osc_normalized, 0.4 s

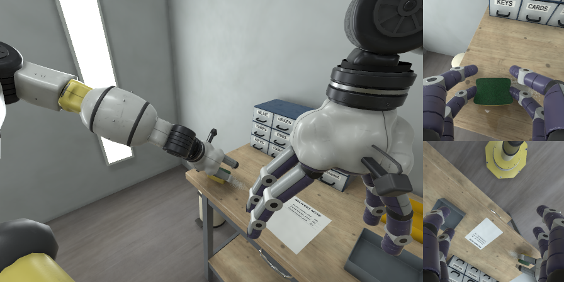R 467 0 260, 0 0 -100, -38 92 0, 202, tips 29 -117 235, 29 116 235, -29 116 235, -29 -116 235. L 794 366 43, 70 -9 -71, -13 -99 0, 74, tips 29 50 234, 29 -50 235, -29 -50 234, -29 49 234. Camera 149 45 573, 76 44 -48, 50 -87 0

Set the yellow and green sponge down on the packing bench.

[0.001, 0.000, 0.000, 0.000, 0.000, 0.000, -1.00, 0.000, 0.000, 0.000, 0.000, 0.000, 0.000, 0.000, 0.000, 0.000, 0.000, 0.000, 0.000, 0.301, -0.035, 0.061, 0.000, 0.000, 0.000, 0.27, 0.000, 0.000, 0.000, 0.000, 0.000, 0.000, 0.000, 0.000, 0.000, 0.000, 0.000, 0.000]
